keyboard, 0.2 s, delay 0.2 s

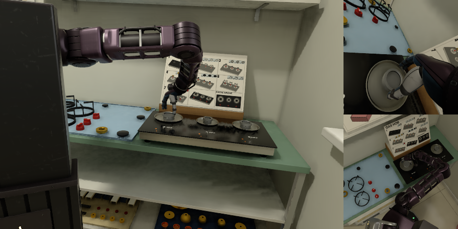R 7 314 972, -2 100 0, -54 -1 84, 72, tips 13 -3 104, 20 82 105, 5 81 106, -8 34 55, -18 33 49. Base. Camera 417, 2 33 94, 100 -6 0

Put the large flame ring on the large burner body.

> r1 x1
